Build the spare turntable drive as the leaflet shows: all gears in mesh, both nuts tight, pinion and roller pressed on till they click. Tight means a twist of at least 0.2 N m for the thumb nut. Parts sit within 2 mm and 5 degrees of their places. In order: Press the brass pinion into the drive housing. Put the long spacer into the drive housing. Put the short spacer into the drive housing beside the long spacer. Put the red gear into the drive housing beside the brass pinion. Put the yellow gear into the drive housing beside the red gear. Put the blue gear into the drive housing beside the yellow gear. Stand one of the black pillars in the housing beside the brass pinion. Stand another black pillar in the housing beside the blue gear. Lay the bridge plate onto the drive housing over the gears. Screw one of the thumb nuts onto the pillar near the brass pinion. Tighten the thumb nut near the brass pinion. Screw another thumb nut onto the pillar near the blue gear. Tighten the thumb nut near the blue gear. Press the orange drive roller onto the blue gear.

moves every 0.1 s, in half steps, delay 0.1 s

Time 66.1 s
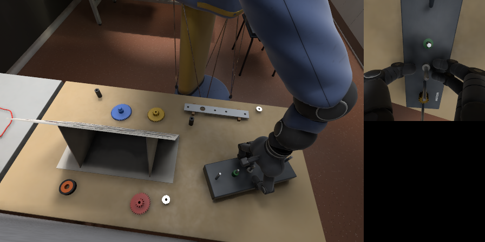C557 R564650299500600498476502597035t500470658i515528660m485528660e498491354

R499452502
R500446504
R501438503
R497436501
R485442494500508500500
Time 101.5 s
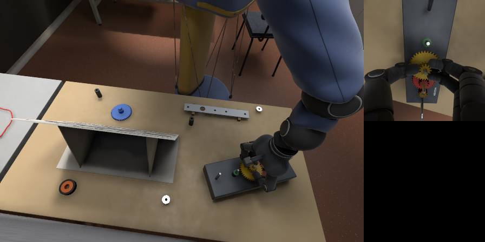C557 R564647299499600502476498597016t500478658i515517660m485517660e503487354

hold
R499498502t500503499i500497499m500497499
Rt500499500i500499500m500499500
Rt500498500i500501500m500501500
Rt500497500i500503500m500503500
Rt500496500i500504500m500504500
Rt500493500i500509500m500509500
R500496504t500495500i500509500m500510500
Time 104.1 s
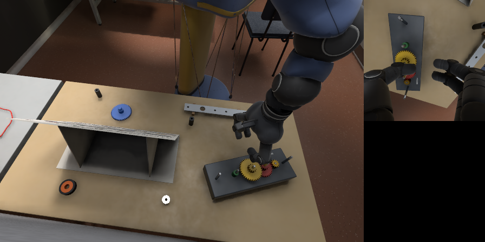C557 R553630318499600501476499597034t500471658i515528660m485528660e486472369

R453498588e464476534
R448500585e463478536
R444502581e464478537
R436500574e467474541
R430500568e466474543
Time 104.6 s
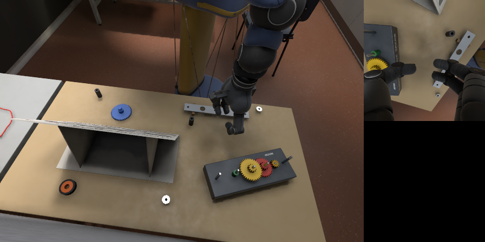C557 R538630340499600501476499597034t500471658i515528660m485528660e476463381

R421502560e465472544
R414504552500500500500e469474545
R411504541e473476542
R410504531e475482539
R407504524e477484535
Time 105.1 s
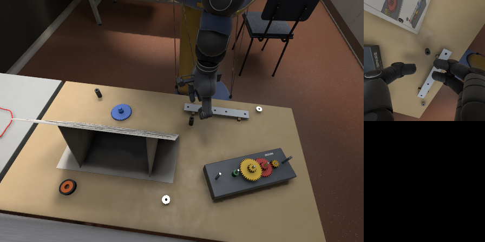C557 R515632352499600501476499597034t500471658i515528660m485528660e468455394

R404504522e477486535
R402504521500500500500e479488532
R403506520
R401506519
R400506516
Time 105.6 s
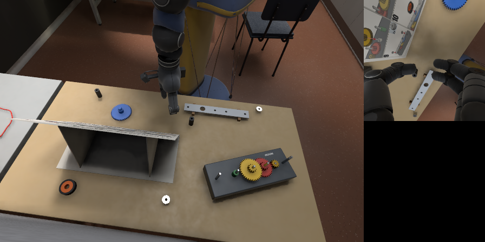C557 R489635357500600501476499597034t500471658i515528660m485528660e462451404

R400504516
R402504517
R400506516
R402506517
R404504514
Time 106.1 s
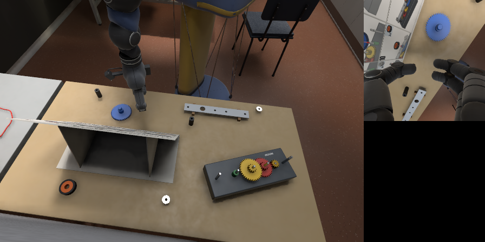C557 R462637361500600501476499597034t500471658i515528660m485528660e457450410

R409506514498500499500
R420520514
R433538512
R459548506
R484550504
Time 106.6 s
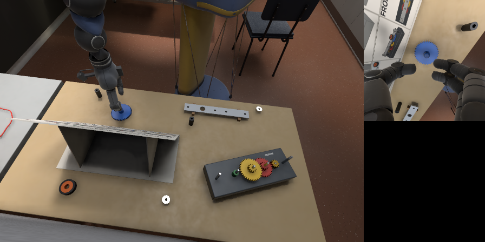C557 R442646364501600501475500597034t500471658i515528660m485528660e452457410

R499540502
R503528502
R505514503
hold
hold
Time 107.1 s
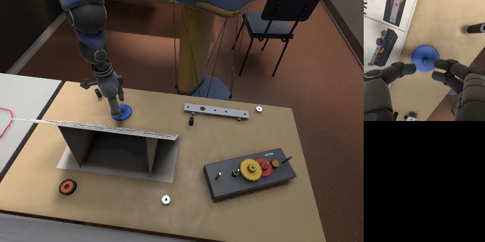C557 R442652364501600501476500597034t500471658i515528660m485528660e450462406

hold
hold
hold
R503498499
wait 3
R502500501i500499500m500499500
R500504500t500502499i500497499m500497499
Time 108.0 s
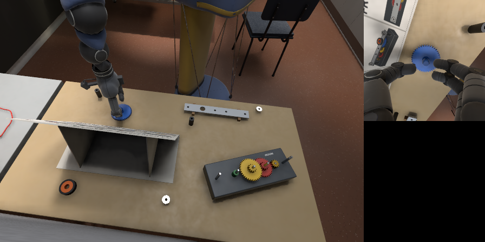C557 R442652364501600500476500597034t500471658i515528660m485528660e450462406

R500508500t500501500i500499500m500499500
R499508502t500503499i500498499m500497499
R501508503t500502500i500498500m500499500
R501508503t500501500
R501508503t500503499i500497499m500497499
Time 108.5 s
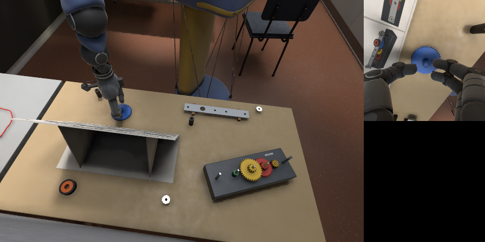C557 R442655364501600501476500597029t500474658i515525660m485525660e449465404

R499506502t500499500i500499500m500499500
R499506502t500502499i500498499m500498499
R500506504t500499501i500501501m500501501
R501506503
R502506501
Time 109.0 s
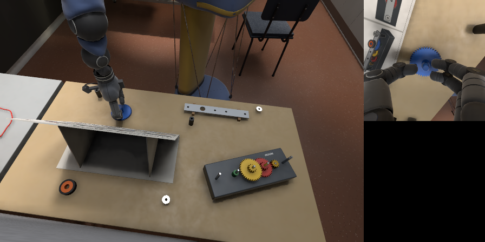C557 R441657364501600501476500597027t500475658i515524659m485524660e449467403

R502508501
R502508501
R502508501
R502508501
R501508503
